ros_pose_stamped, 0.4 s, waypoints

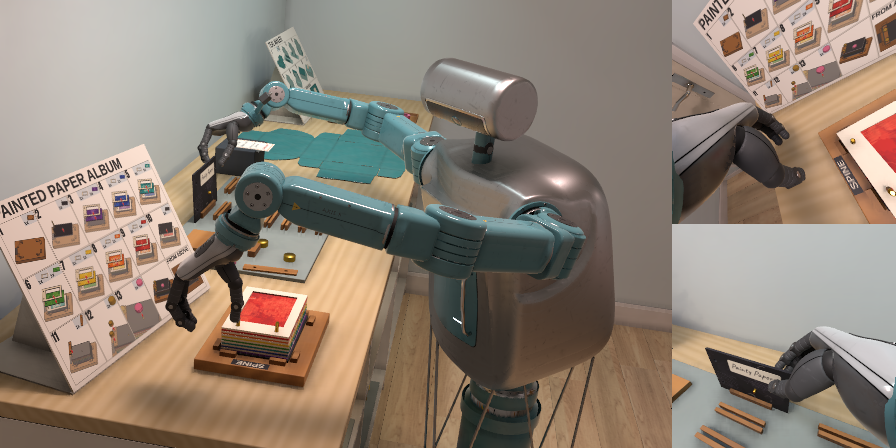R 547 -539 117, 30 57 -77, 88 -47 0, 17, tips 15 31 125, 21 63 125, 4 63 126. L 703 261 121, -19 6 -98, -93 30 20, 50, tips 15 -14 124, 21 -79 125, 4 -79 125. Base. Camera 933 1384 717, -32 -88 -35, -95 31 9
right_pose: {position: {x: 0.5475, y: -0.5393, z: 0.1168}, orientation: {x: -0.805, y: -0.485, z: -0.291, w: 0.177}}
right_gripper: {position: 0.0165}
right_thumb: {thumb_x: 0.0153, thumb_y: 0.0311, thumb_z: 0.1249}
right_index: {index_x: 0.0209, index_y: 0.0627, index_z: 0.1255}
right_middle: {middle_x: 0.0042, middle_y: 0.0626, middle_z: 0.1260}
left_pose: {position: {x: 0.7031, y: 0.2605, z: 0.1211}, orientation: {x: 0.587, y: -0.803, z: -0.082, w: 0.060}}
left_gripper: {position: 0.0501}
left_thumb: {thumb_x: 0.0151, thumb_y: -0.0142, thumb_z: 0.1241}
left_index: {index_x: 0.0210, index_y: -0.0793, index_z: 0.1252}
left_middle: {middle_x: 0.0044, middle_y: -0.0793, middle_z: 0.1251}
base: {forward: 0.0000, left: 0.0000, turn_left: 0.000}

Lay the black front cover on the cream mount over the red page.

right_pose: {position: {x: 0.5450, y: -0.5380, z: 0.1139}, orientation: {x: -0.805, y: -0.485, z: -0.291, w: 0.178}}
right_gripper: {position: 0.0147}
right_thumb: {thumb_x: 0.0153, thumb_y: 0.0349, thumb_z: 0.1244}
right_index: {index_x: 0.0209, index_y: 0.0603, index_z: 0.1255}
right_middle: {middle_x: 0.0042, middle_y: 0.0606, middle_z: 0.1250}
left_pose: {position: {x: 0.7032, y: 0.2606, z: 0.1208}, orientation: {x: 0.587, y: -0.803, z: -0.083, w: 0.060}}
left_thumb: {thumb_x: 0.0153, thumb_y: -0.0140, thumb_z: 0.1240}
left_index: {index_x: 0.0210, index_y: -0.0794, index_z: 0.1251}
left_middle: {middle_x: 0.0044, middle_y: -0.0789, middle_z: 0.1251}
